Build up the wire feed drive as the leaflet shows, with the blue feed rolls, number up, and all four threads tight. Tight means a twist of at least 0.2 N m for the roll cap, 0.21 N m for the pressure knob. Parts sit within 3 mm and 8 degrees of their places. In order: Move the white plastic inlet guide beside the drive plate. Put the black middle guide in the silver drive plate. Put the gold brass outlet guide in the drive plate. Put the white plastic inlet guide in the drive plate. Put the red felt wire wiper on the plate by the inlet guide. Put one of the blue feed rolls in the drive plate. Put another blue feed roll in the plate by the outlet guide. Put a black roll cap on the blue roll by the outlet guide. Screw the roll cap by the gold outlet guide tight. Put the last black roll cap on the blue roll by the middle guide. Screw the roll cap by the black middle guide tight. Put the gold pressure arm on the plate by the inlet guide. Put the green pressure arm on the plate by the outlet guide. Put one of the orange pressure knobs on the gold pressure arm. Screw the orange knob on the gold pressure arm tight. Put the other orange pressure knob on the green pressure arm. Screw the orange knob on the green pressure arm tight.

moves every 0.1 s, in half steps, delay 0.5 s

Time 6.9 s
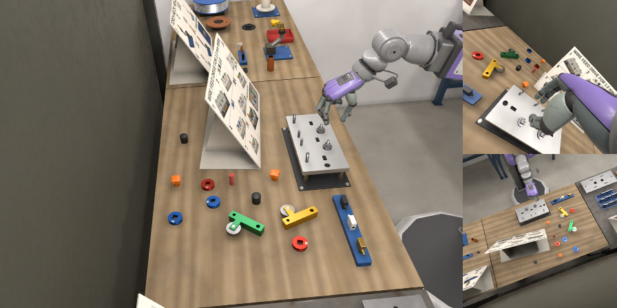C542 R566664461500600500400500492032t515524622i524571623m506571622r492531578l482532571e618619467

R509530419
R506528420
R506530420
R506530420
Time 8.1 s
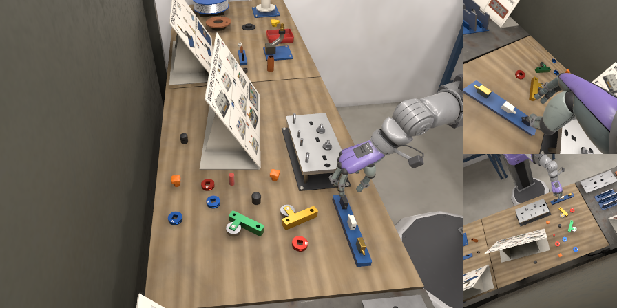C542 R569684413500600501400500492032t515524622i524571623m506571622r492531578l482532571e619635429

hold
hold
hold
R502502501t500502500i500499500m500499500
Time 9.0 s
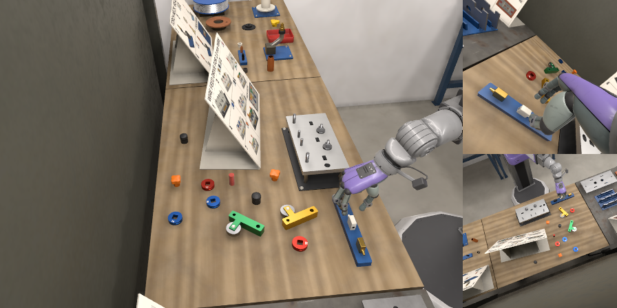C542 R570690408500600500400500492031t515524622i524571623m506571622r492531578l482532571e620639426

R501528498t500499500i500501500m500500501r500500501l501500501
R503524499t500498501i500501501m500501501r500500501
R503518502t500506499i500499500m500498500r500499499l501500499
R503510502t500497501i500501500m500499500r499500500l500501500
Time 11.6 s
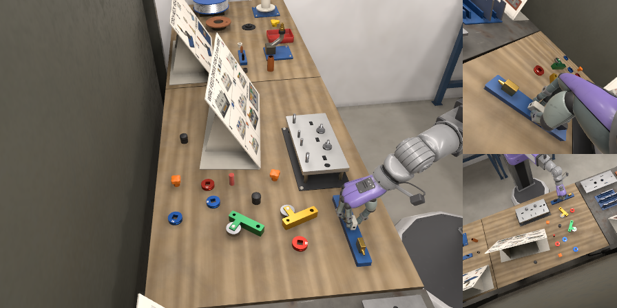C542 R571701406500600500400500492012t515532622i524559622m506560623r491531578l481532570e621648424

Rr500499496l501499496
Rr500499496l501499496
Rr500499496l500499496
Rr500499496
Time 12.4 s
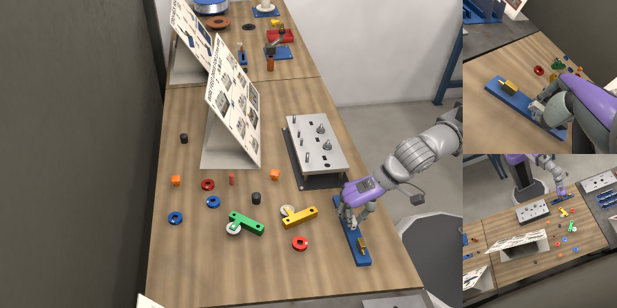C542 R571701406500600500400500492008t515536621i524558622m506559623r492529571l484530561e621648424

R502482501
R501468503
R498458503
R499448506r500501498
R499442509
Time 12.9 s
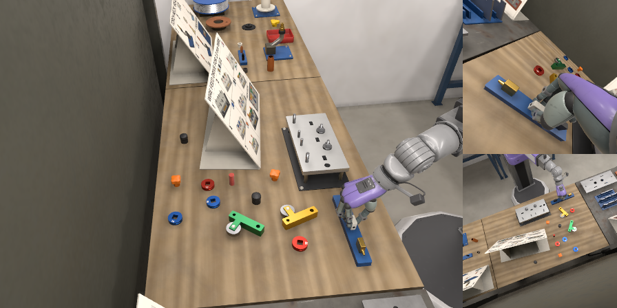C542 R571700406500600500400500492008t515536621i524558622m506559623r492528566l483530558e621647424

R500440512
R500444516
R497456528
R494472541
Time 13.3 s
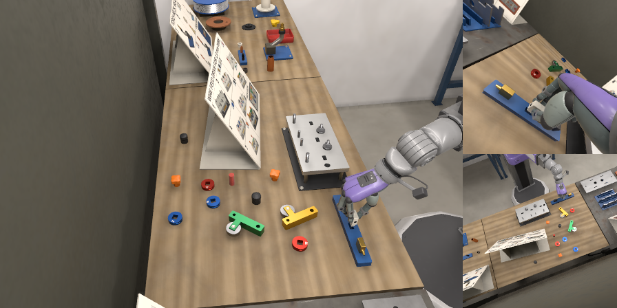C542 R571693406500600500400500492008t515536621i524558622m506559623r492528565l483531557e621641424

R489484554
R489492558
R489498561
R490498559
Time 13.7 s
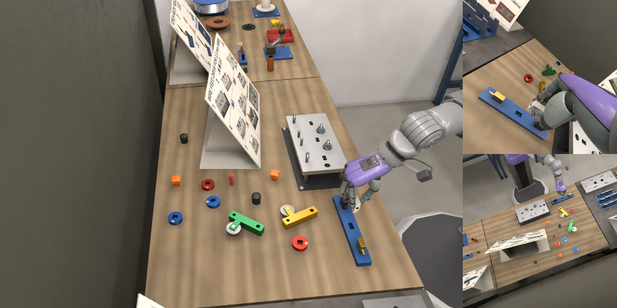C542 R571682409500600500400500492008t515536621i524558622m506559623r492529564l483531557e621633427

R489498561
R489498561
R489498561
R489496558
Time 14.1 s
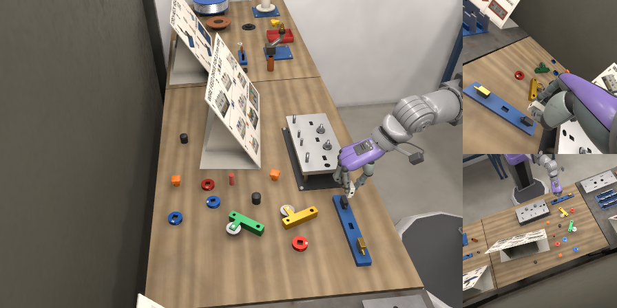C542 R568680420500600500400500492008t515536621i524558622m506559623r492529564l483531557e619631436

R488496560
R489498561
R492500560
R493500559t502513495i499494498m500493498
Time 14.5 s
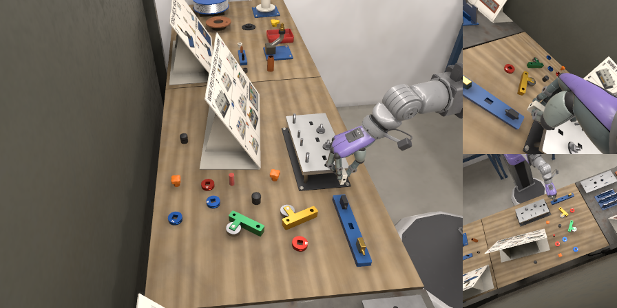C542 R566680432500600500400500491008t515536621i524558622m506559623r492529564l483531557e618631445

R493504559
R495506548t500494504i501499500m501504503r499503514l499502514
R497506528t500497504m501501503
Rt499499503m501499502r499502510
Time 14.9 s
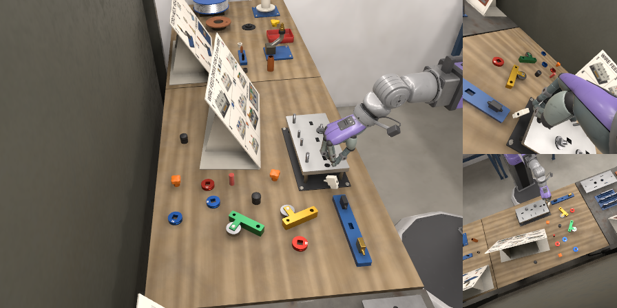C542 R564680444500600500400500492000t515545618i523553621m505552620r492529564l483531557e616631455

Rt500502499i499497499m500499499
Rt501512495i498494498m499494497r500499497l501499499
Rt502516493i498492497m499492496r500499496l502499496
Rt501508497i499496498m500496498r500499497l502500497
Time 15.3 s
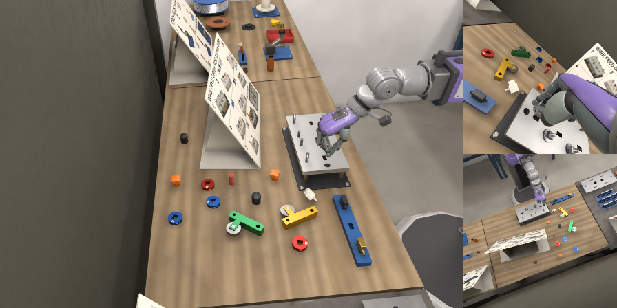C542 R562681452500600500400500491000t515542621i524553621m506553623r492531575l482532567e615632462

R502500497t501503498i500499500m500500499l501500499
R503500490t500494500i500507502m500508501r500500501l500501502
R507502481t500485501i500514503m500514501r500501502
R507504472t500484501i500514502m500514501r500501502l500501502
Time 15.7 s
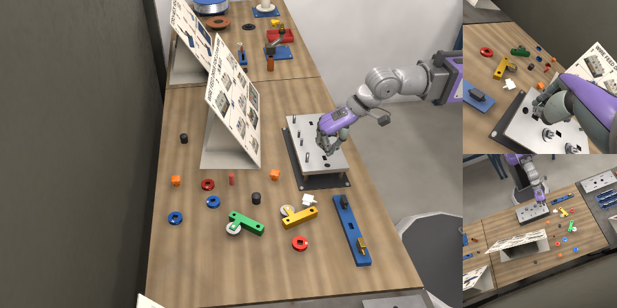C542 R562681453500600500400500492000t515544621i524551620m506551622r491531576l482532568e615632462

R510506464m500509500l500500502
R511508458i500504500
R513508454
R513508454l500500502
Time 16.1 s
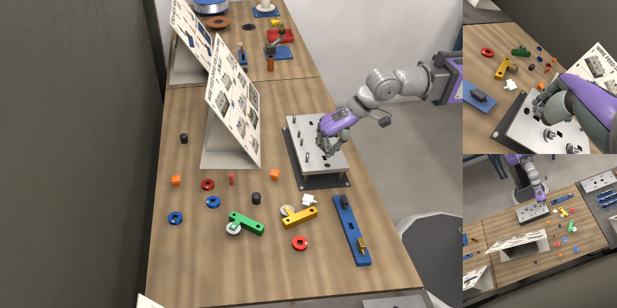C542 R563682451500600500400500492005t515538621i524558622m506559623r492531577l482532568e615632460

R513508454
R513510454
R513514454
R512518456
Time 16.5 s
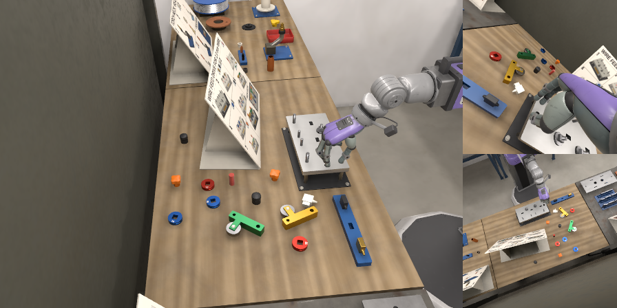C542 R565683442500600500400500492025t515527622i524568623m506568623r492531578l482532569e617634454

R509524461
R510528464
R507534472
R505540480
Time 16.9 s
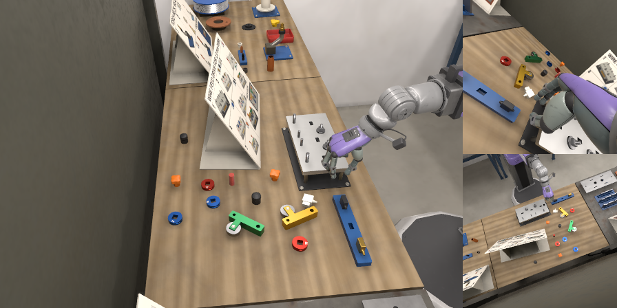C542 R567686433500600500400500492026t515527622i524568623m506568623r492532578l482532570e619636446

R502540492
R501536498
R502526501
R502518501
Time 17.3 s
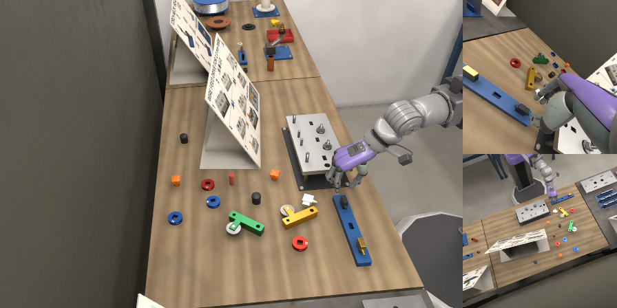C542 R569692425500600500400500492026t515527622i524568623m506568623r492532578l482532570e620640440

R502508501
R501502503
hold
hold
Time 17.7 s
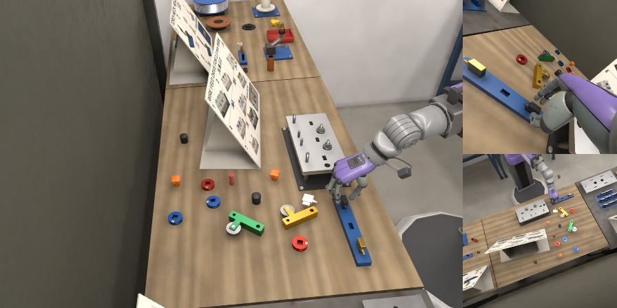C542 R569699424500600500400500492026t515527622i524568623m506568623r492532578l482532570e620646439

hold
Rt500502500i500498500m500497500
Rt500505500i500495500m500494500
Ri500495500
Rt500504500i500494499m500494500
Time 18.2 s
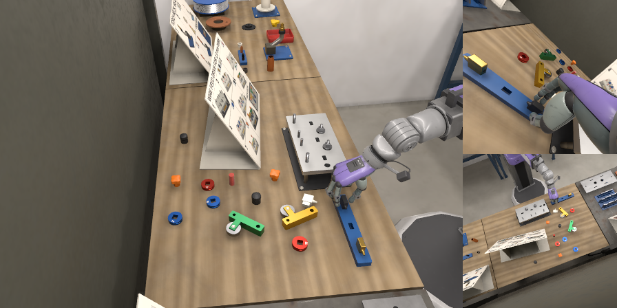C542 R569701424500600500400500492026t515527622i524568623m506568623r492532578l482532570e620647439

Rt500504500i500495499m500494500
Rt500504500m500494500
Rt500504500
Rt500499500m500500499
Rt500502499i499503501m500497499
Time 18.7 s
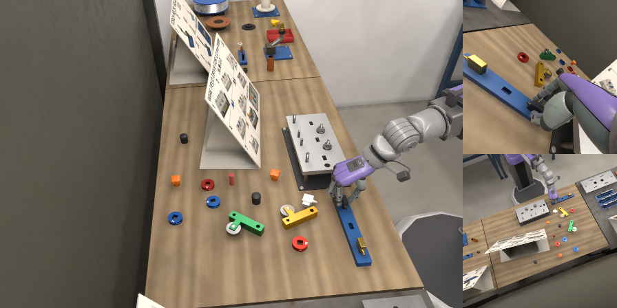C542 R569700424500600500400500492015t515532622i524562623m506562623r492532578l482532570e620647439

Rt500507497i499501500m499494498r500499498l500500499
Rt501511497i499499500m499493498r500499496l501499496
Rt501510497m499493497l502499496
R502498501r500499496l502500496
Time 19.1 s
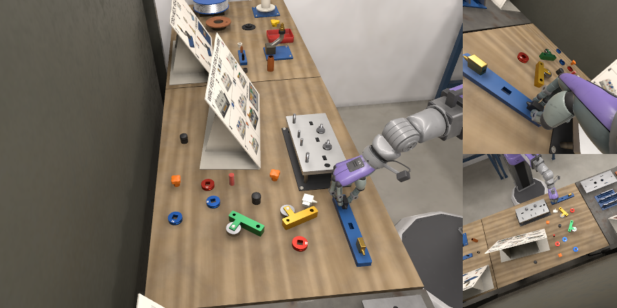C542 R569700424500600500400500492011t515533623i524559622m507559624r492532578l482532570e620647439

Rm500492496r500499496l502500496
Ri500498499r500499496l501499496
Rm500492497r500499496l501499496
Rr500499496l500499496
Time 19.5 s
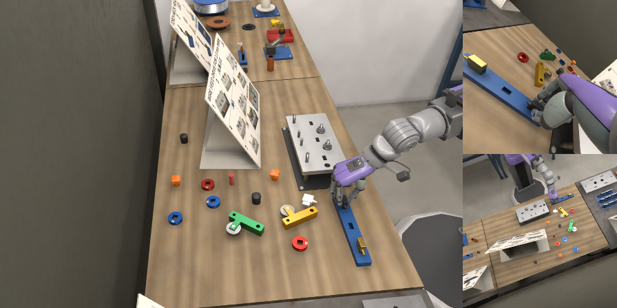C542 R569700424500600500400500492009t515535622i523560622m506559624r492531575l483531567e620647439

Rr500499496
Rr500499496l500500498
R502496501r500499496
R502494501
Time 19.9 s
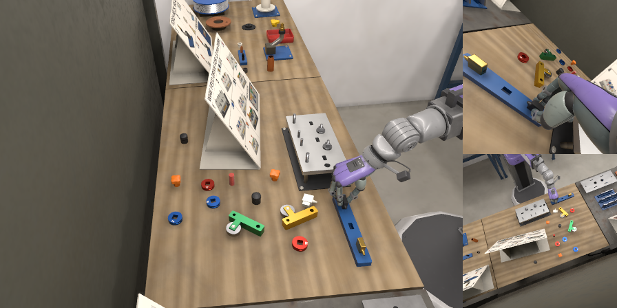C542 R569700424500600500400500492009t515535622i523560622m507558624r492529571l484530562e620647439

R502492501r500500497l500501499
R501492503
R501490503
hold
R502492501t500508497i500499500r500501498
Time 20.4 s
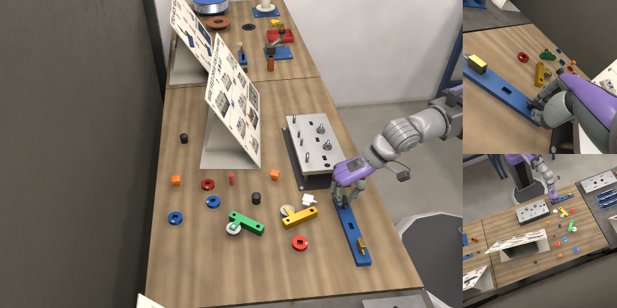C542 R569700424500600500400500492009t515535622i523560622m507558624r492528567l483530558e620647439

hold
hold
hold
R502496501
